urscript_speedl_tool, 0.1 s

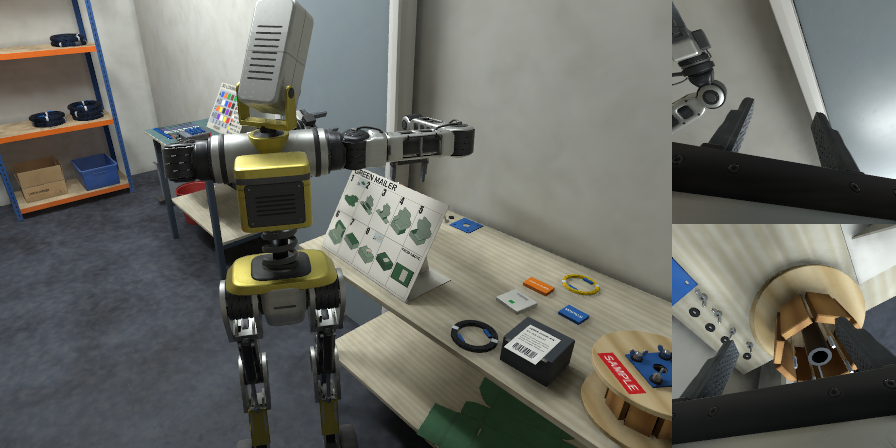R 240 633 1569, -3 100 8, -95 -1 -31, 104. L -34 415 1560, 78 0 63, -52 -57 64, 62. Base. Camera 1620, -1 46 89, 100 2 0

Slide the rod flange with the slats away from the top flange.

speedl(in_tool([-0.134, 0.082, 0.015, 0.02, 0.07, 0.55]), a=5) # right
rq_move(14) # right
speedl(in_tool([0.000, 0.000, 0.000, 0.00, 0.00, 0.00]), a=5) # left
rq_move(110) # left
set_base([0.000, 0.000, 0.00])
